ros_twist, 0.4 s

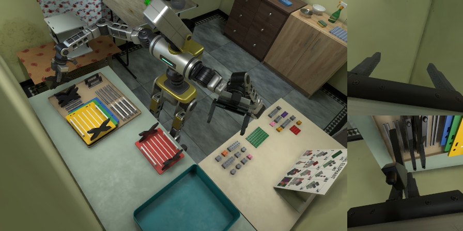R 514 -539 189, 42 -4 -91, 9 100 -1, 12. L 393 490 652, 93 34 -17, -34 94 0, 110. Base. Camera 875 558 1268, -51 -30 -81, -64 76 12

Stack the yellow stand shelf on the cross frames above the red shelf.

right_twist: {linear: {x: 0.013, y: 0.141, z: 0.081}, angular: {x: 0.00, y: 0.00, z: 0.00}}
right_gripper: {position: 0.000}
left_twist: {linear: {x: 0.000, y: 0.000, z: 0.000}, angular: {x: 0.00, y: 0.00, z: 0.00}}
left_gripper: {position: 0.110}
cmd_vel: {linear: {x: 0.000, y: 0.000}, angular: {z: 0.000}}
